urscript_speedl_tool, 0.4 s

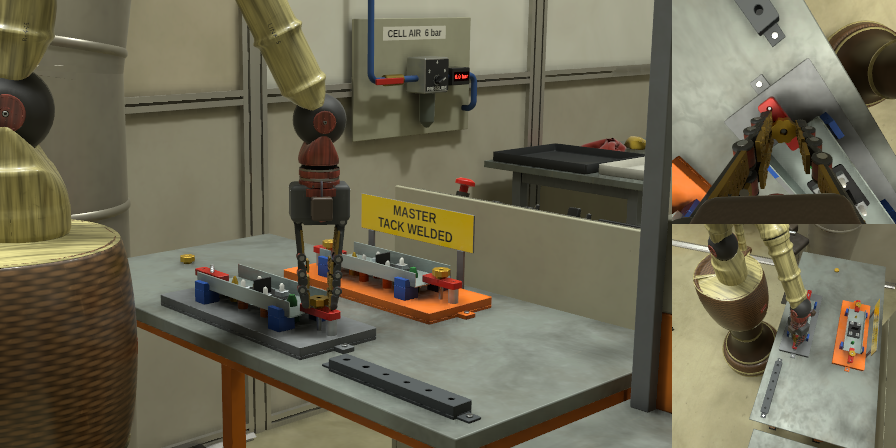R -27 455 1642, -1 100 -1, -99 -1 -12, 28. Base. Camera 530, 0 20 98, 100 0 0

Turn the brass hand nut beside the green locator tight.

speedl(in_tool([-0.001, 0.001, 0.000, -0.01, 0.00, 1.19]), a=5)
rq_move(255)
set_base([0.000, 0.000, 0.000])
